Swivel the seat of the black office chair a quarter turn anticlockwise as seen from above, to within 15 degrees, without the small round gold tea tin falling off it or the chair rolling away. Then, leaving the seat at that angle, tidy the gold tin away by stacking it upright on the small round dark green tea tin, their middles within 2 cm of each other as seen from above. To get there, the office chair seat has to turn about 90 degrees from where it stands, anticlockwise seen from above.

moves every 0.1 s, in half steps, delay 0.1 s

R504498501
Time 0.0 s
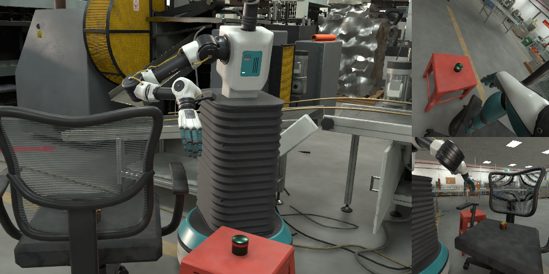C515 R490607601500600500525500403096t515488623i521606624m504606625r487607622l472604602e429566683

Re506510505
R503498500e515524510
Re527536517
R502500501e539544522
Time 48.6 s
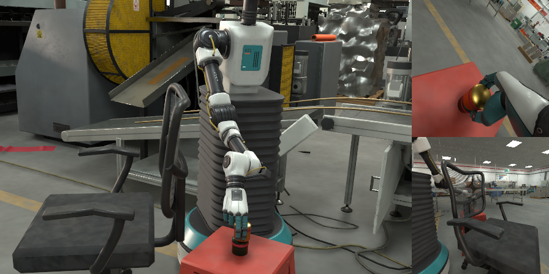C515 R529660550500600500499500400048t514513624i524578625m506574625r490543556l478542551e518588649

Rt501479500i500522500m500525500r500498504l501497503
R500494503i500520500m500523500r500499503l501498505
Rr500499506
Rt500497500m500505500l500500502
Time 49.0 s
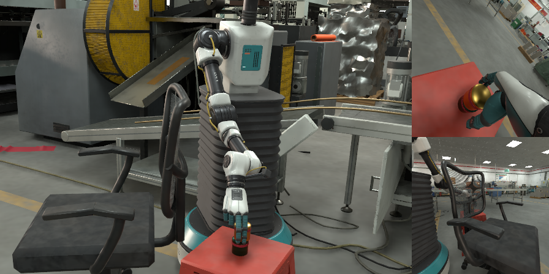C515 R529660550501600500499500400093t515493624i524601625m506600625r490541560l479539555e518589650

Rr500499505l500500502
Rr500500502
Rr500500502l500500502
Rl500500502
hold
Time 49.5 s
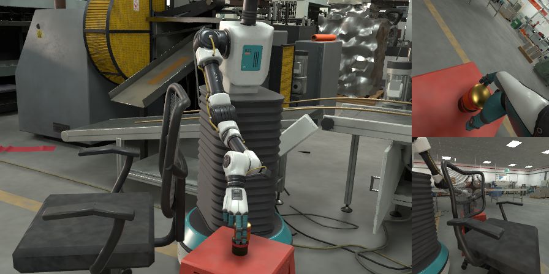C515 R529660550501600500499500400094t515492624i524602625m506601625r490540566l478539559e518589650

Rl500500502
hold
hold
R500496503
hold
Rl501500500
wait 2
R500492503
R500484503
R503474503
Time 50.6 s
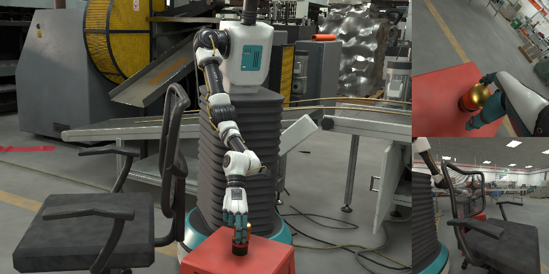C515 R529659550501600500499500400094t515492624i524602625m506601625r490540566l479539560e517589650

R503464503
R502452504
R502442504
R502438507
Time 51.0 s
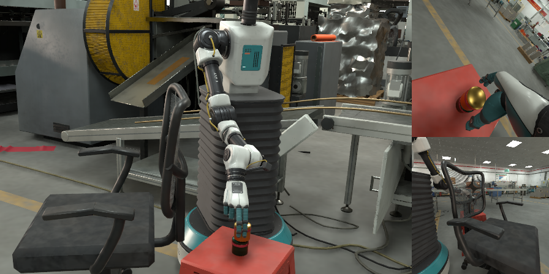C515 R529651550501600500499500400094t515492624i524602625m506601625r490540566l479539560e518591653

R502440507
R502440507
R502440510
R503440513
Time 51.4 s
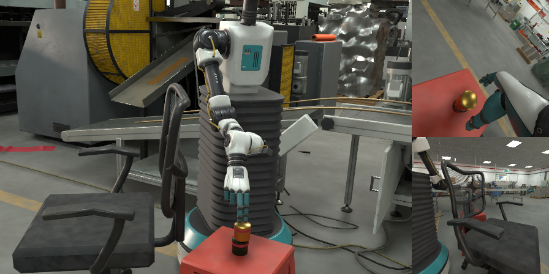C515 R529639551501600500499500400094t515492624i524602625m506601625r490540566l479539560e518592655

R503442515
R506450515
R506462515
R504472511
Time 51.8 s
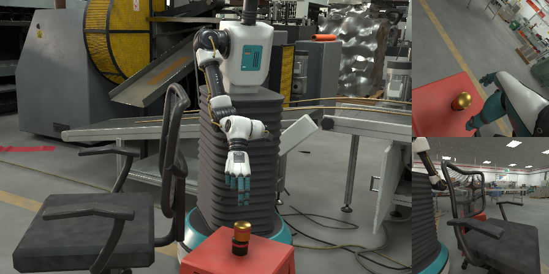C515 R530629554501600500499500400094t515492624i524602625m506601625r490540566l479539560e520592657

R502482507
R500490503
R500494503
hold
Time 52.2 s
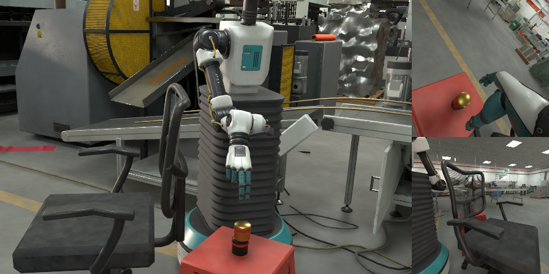C515 R530626555501600500499500400094t515492624i524602625m506601625r490540566l479539560e520592657

hold
hold
hold
hold
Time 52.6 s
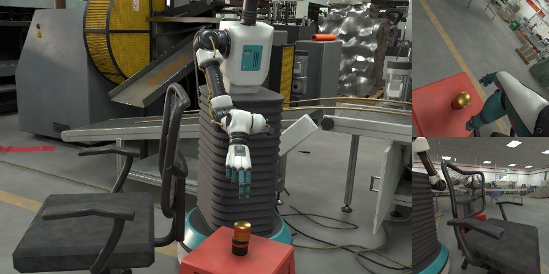C515 R530626555501600500499500400094t515492624i524602625m506601625r490540566l479539560e520592657

hold
hold
hold
hold
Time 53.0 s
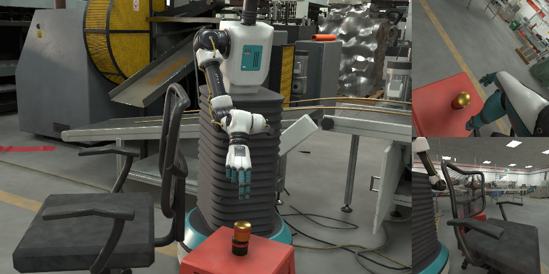C515 R530626555501600500499500400094t515492624i524602625m506601625r490540566l479539560e520592657

done
